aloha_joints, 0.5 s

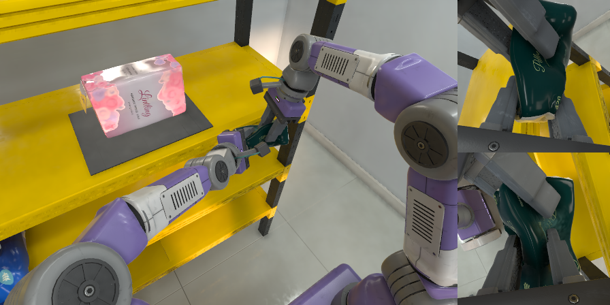R joints -54 32 -70 92 26 69 81, 477 -161 1221, 13 23 -96, 98 -19 8, 33. L joints 19 40 51 116 -21 -5 81, 494 -117 1200, 44 -81 -38, -54 10 -84, 36. Torso joints 322. Camera 116 208 1709, 54 -37 -75, -53 -84 4
[0.340, 0.699, 0.883, 2.017, -0.364, -0.088, 1.419, 0.38, -0.948, 0.552, -1.219, 1.608, 0.457, 1.198, 1.409, 0.35, 0.322]

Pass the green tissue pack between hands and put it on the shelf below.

[0.343, 0.700, 0.886, 2.017, -0.364, -0.089, 1.420, 0.34, -0.947, 0.552, -1.219, 1.607, 0.457, 1.199, 1.409, 1.00, 0.322]
